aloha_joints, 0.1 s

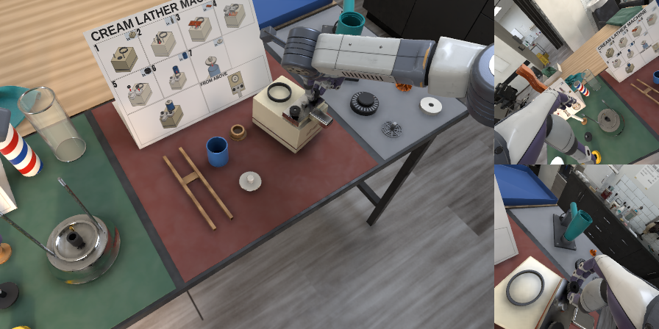R joints 101 38 -118 71 70 -84 111, 667 -393 138, 0 0 -100, 25 -97 0, 16, tips 14 32 124, 24 63 125, 7 62 125, -10 43 56, -22 42 51. L joints 96 47 -57 101 71 -103 46, 564 233 409, 0 0 -100, -100 0 0, 96, tips 15 12 123, 21 -106 124, 4 -106 125, -13 -107 122, -28 -104 102. Torso joints 678. Camera 227 82 794, 45 -29 -84, -54 -84 0
[1.680, 0.812, -0.992, 1.757, 1.240, -1.795, 0.803, 1.00, 0.015, 0.012, 0.123, 0.021, -0.106, 0.124, 0.004, -0.106, 0.125, -0.013, -0.107, 0.122, -0.028, -0.104, 0.102, 1.765, 0.669, -2.062, 1.232, 1.216, -1.472, 1.929, 0.17, 0.014, 0.032, 0.124, 0.024, 0.063, 0.125, 0.007, 0.062, 0.125, -0.010, 0.043, 0.056, -0.022, 0.042, 0.051, 0.678]

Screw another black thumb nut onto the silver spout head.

[1.672, 0.816, -0.993, 1.763, 1.238, -1.790, 0.805, 1.00, 0.015, 0.012, 0.123, 0.021, -0.106, 0.124, 0.004, -0.106, 0.125, -0.013, -0.107, 0.122, -0.028, -0.104, 0.102, 1.741, 0.612, -2.062, 1.140, 1.270, -1.540, 2.024, 0.01, 0.017, 0.048, 0.119, 0.022, 0.054, 0.122, 0.006, 0.053, 0.122, -0.011, 0.044, 0.055, -0.022, 0.042, 0.051, 0.681]
